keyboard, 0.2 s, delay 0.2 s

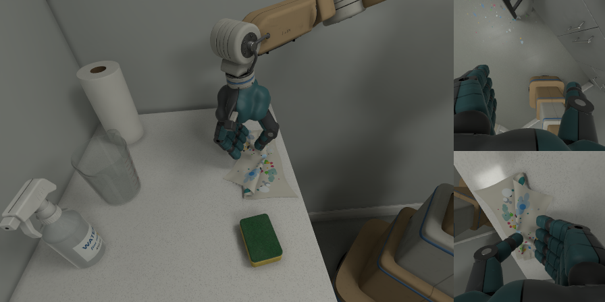R 33 441 486, 10 99 4, -95 9 31, 26, tips 0 -27 180, 43 24 184, 14 24 184, -14 24 184, -43 24 184. L 481 427 -275, 0 100 0, -75 0 66, 156, tips 0 97 180, 43 -93 183, 14 -93 183, -14 -93 183, -43 -93 183. Camera 516, -4 70 72, 100 6 0

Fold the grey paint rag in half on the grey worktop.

R> a13 f7 s25 e5 j3
